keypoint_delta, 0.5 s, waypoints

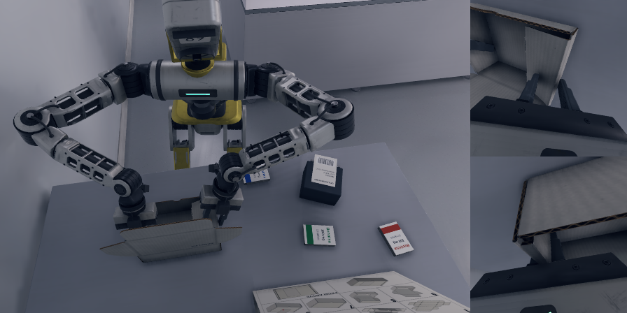R -266 862 292, 7 89 -45, 99 0 16, 10. L -55 806 334, -27 92 -30, 95 30 8, 39. Base. Camera 887, 1 82 57, 100 -1 0

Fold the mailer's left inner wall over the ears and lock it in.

R500501500508499499499498498 L473541511549479464591511464 B500500500
